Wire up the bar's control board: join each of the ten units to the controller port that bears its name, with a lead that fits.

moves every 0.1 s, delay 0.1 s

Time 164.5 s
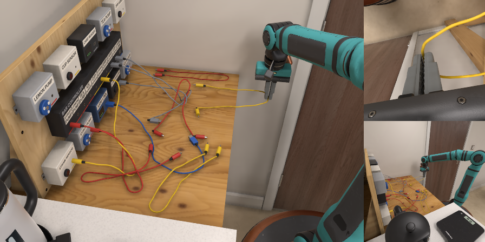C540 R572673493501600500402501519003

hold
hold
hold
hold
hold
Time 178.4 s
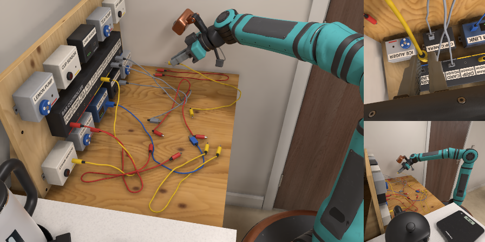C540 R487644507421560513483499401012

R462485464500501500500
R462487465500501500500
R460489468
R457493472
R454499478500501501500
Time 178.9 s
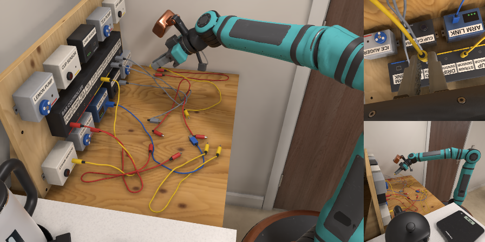C540 R471640494421560514481499402012

R452504485
R453507490
R455507495
R460505498
R466502500
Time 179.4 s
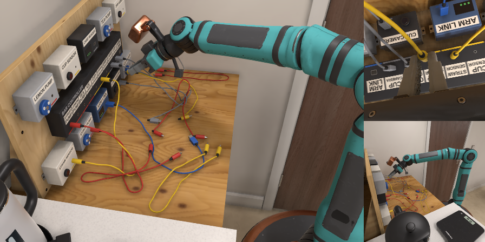C540 R453642489421560515481499402012

R474501501
R480499501
R488499501
hold
hold
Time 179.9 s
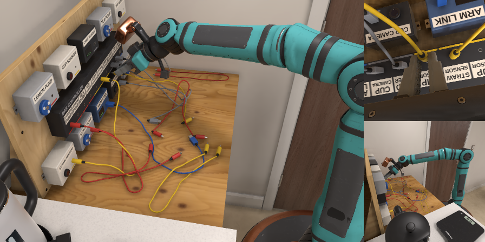C540 R444643490421560515481499402012

hold
hold
hold
R499498500
R498498500
R497498500
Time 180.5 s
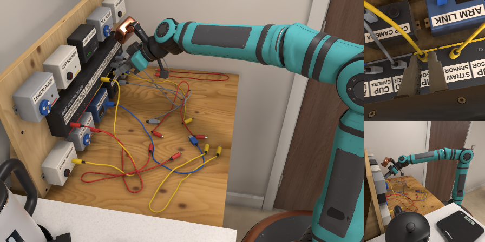C540 R443643490421560515481499402012

R496498500
R496498500501499500500
R497498501
R498498500
R499498500
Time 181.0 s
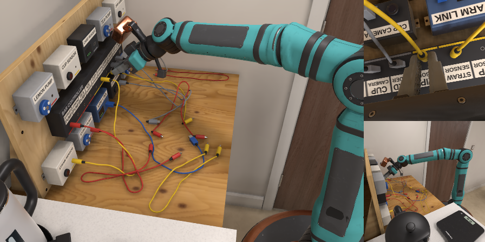C540 R441643490421560515481500402012

hold
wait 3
R500498499
R499498500
R498498500
R498498500
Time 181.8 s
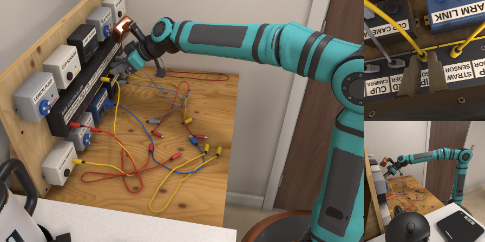C540 R441642491421560515481500402012

R498498500
R497498500
R497498500
hold
R498498500
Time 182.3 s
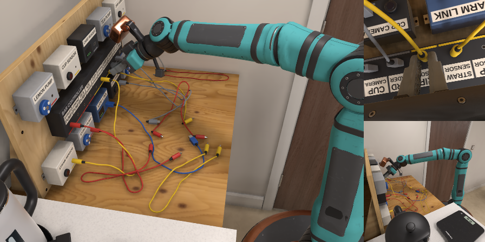C540 R440642491421560515482500402012

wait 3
R500498500
R499499500
R498499500
R497499501
R496499501
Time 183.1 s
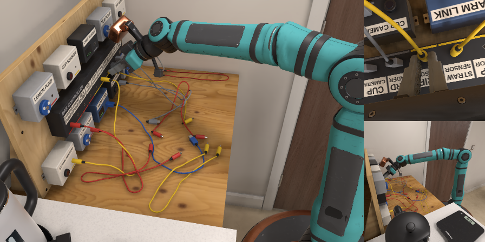C540 R439642491421560515482500402012

R495499501
R494499501
R493499501
R493499501
R494499501
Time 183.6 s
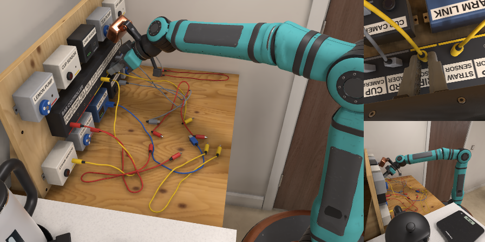C540 R438642491421560515482500402012

hold
R495499501
hold
R495499501500500502500
hold
hold
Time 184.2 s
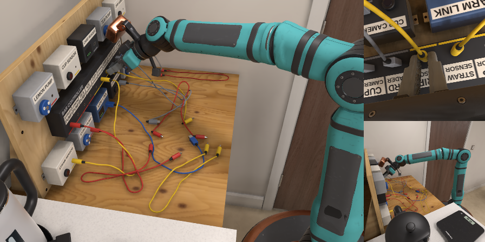C540 R437642491422561515482500402012

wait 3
R497499500
R498499500
R499499500
R500499500
R501499499
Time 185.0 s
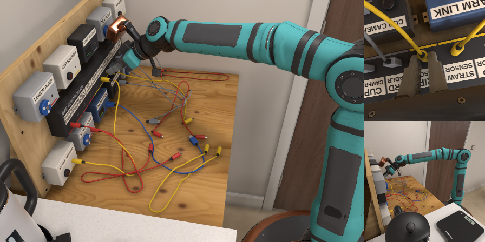C540 R437642491421560514482500402012

R502499499
hold
hold
R502499499500500500514
R502499499500500500510
